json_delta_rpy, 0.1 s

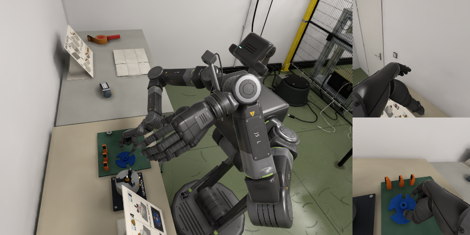R 461 -237 872, 32 26 -91, 65 -76 1, 23, tips 15 21 124, 15 74 125, 6 44 74, -10 41 65, -21 39 59. L 497 187 1420, 60 -48 -64, -73 -66 -20, 96, tips 15 12 123, 21 -106 124, 4 -106 125, -13 -107 122, -28 -104 102. Base. Camera 653 534 1818, -38 -63 -67, -89 46 7

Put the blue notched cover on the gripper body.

{"right": {"position": {"x": 0.5, "y": -0.4, "z": -3.0}, "rotation": {"roll": 0.4, "pitch": -0.5, "yaw": -2.0}}}
